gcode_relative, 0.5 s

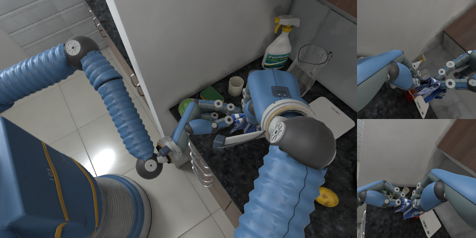R 789 -260 302, 14 16 -98, 63 75 21, 0, tips 27 61 199, 42 82 200, 13 83 200, -18 69 90. L 773 -209 209, 88 -47 -11, -47 -88 0, 0, tips 28 -68 199, 43 -86 201, 10 -82 200, -18 -68 90. Camera 488 -458 865, 17 46 -87, 85 -52 -10

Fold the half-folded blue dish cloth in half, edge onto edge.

T1 G91 G1 X-0.8 Y-4.3 Z37.4
T2 G91 G1 X0.5 Y0.6 Z53.0
T2 M100 (ring) -1.0 -1.0 -0.5
